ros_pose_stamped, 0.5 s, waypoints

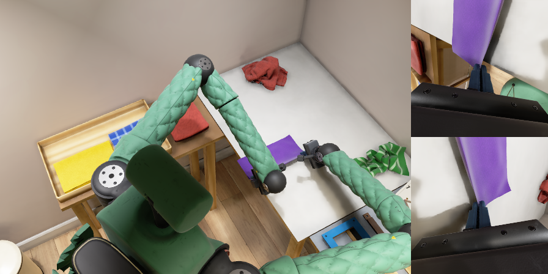R 816 -21 26, 21 56 -80, 28 75 59, 2. L 582 67 27, 21 56 -80, -28 -75 -60, 2. Base. Camera -187 -426 1620, 41 40 -82, 67 -74 -4
right_pose: {position: {x: 0.8156, y: -0.0212, z: 0.0262}, orientation: {x: 0.168, y: 0.935, z: 0.308, w: 0.055}}
right_gripper: {position: 0.0021}
left_pose: {position: {x: 0.5825, y: 0.0665, z: 0.0269}, orientation: {x: -0.934, y: 0.168, z: -0.054, w: 0.311}}
left_gripper: {position: 0.0021}
base: {forward: 0.0000, left: 0.0000, turn_left: 0.000}

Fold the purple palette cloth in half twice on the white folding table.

right_pose: {position: {x: 0.8127, y: -0.0274, z: 0.0195}, orientation: {x: 0.168, y: 0.931, z: 0.320, w: 0.056}}
right_gripper: {position: 0.0010}
left_pose: {position: {x: 0.5801, y: 0.0605, z: 0.0201}, orientation: {x: -0.930, y: 0.168, z: -0.055, w: 0.323}}
left_gripper: {position: 0.0005}
base: {forward: 0.0000, left: 0.0001, turn_left: 0.000}
